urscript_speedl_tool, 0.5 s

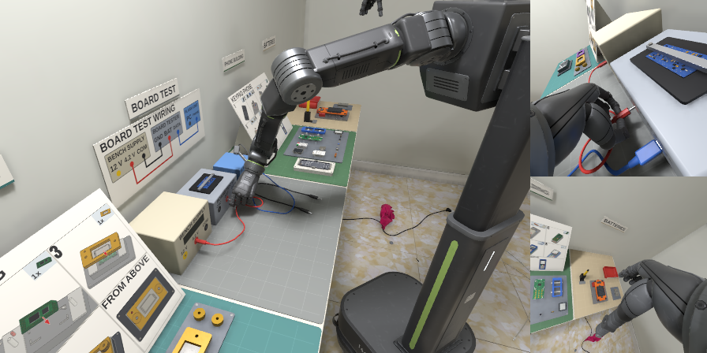R 407 77 1332, 0 100 0, -46 0 89, 81, tips 13 -10 103, 18 89 104, 3 89 105, -11 90 102, -24 88 86. L -94 568 766, -26 96 8, 31 0 95, 1, tips 15 -28 90, 17 -47 92, 5 -37 54, -8 -34 48, -18 -34 44. Base. Camera 596, 0 52 85, 100 1 0

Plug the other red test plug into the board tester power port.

speedl(in_tool([0.000, 0.000, 0.000, 0.00, 0.00, 0.00]), a=5) # right
rq_move(0) # right
set_thumb([0.000, 0.000, 0.000]) # right
set_index([0.000, 0.000, 0.000]) # right
set_middle([0.000, 0.000, 0.000]) # right
set_ring([0.000, 0.000, 0.000]) # right
set_little([0.000, 0.000, 0.000]) # right
speedl(in_tool([0.003, -0.001, -0.003, -0.01, -0.17, -0.01]), a=5) # left
rq_move(255) # left
set_thumb([0.000, -0.003, 0.000]) # left
set_index([0.001, 0.002, -0.002]) # left
set_middle([0.000, 0.000, 0.000]) # left
set_ring([0.000, -0.002, -0.002]) # left
set_little([0.000, 0.000, 0.000]) # left
set_base([0.000, 0.000, 0.000])
